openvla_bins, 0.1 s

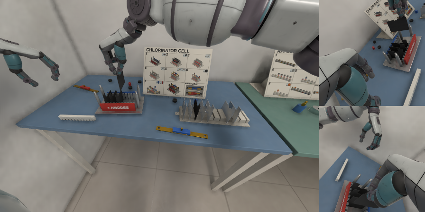R -187 -155 470, -13 71 69, -96 -26 9, 0, tips 21 51 152, 26 66 155, 9 56 78. L -506 -118 467, 0 76 65, -60 52 -61, 50, tips 22 -23 153, 30 -93 154, 6 -93 154. Camera 420, 0 -76 -65

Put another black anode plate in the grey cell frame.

127 135 135 128 127 128 0 129 128 127 128 128 128 128 128 128 128 128 128 128 128 128 108 128 128 128 128 128 128 128 128 128
